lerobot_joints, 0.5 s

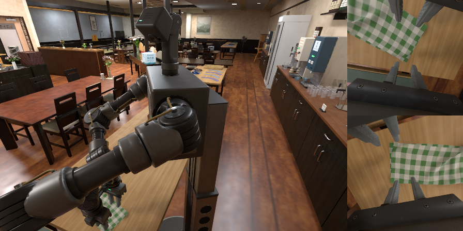R joints 62 -5 -110 93 -70 -32 129, 333 36 72, 6 7 -100, 85 -53 1, 31. L joints 75 17 -126 104 -49 -19 50, 378 136 71, -5 -8 -100, -84 54 0, 32. Torso joints 915. Base. Camera 161 645 841, -17 -88 -45, -98 19 0
{"right_j1.pos": 62.1, "right_j2.pos": -4.7, "right_j3.pos": -109.6, "right_j4.pos": 93.4, "right_j5.pos": -70.4, "right_j6.pos": -32.5, "right_j7.pos": 129.1, "right_grip.pos": 28, "left_j1.pos": 75.5, "left_j2.pos": 17.2, "left_j3.pos": -126.1, "left_j4.pos": 104.0, "left_j5.pos": -48.9, "left_j6.pos": -19.1, "left_j7.pos": 49.8, "left_grip.pos": 29, "t1.pos": 915.1, "forward.pos": 0.0, "left.pos": 0.0, "turn_left.pos": 0.0}

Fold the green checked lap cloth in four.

{"right_j1.pos": 59.2, "right_j2.pos": -9.5, "right_j3.pos": -111.6, "right_j4.pos": 95.6, "right_j5.pos": -74.2, "right_j6.pos": -37.1, "right_j7.pos": 152.2, "right_grip.pos": 28, "left_j1.pos": 74.5, "left_j2.pos": 17.5, "left_j3.pos": -124.4, "left_j4.pos": 103.2, "left_j5.pos": -50.7, "left_j6.pos": -18.0, "left_j7.pos": 35.2, "left_grip.pos": 29, "t1.pos": 914.6, "forward.pos": 0.0, "left.pos": 0.0, "turn_left.pos": 0.0}
